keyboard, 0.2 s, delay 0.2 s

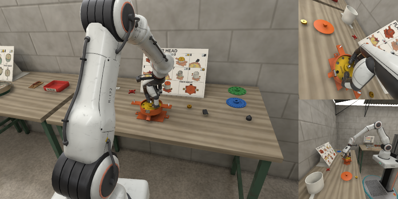R -25 560 862, 4 99 -12, -37 13 92, 19, tips 24 36 155, 25 92 155, 9 61 100, -14 57 87, -31 57 78. Base. Camera 627, -4 52 86, 100 7 0

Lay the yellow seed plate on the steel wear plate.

> z7 index 0 2 0 ring 0 0 1 little 1 0 2
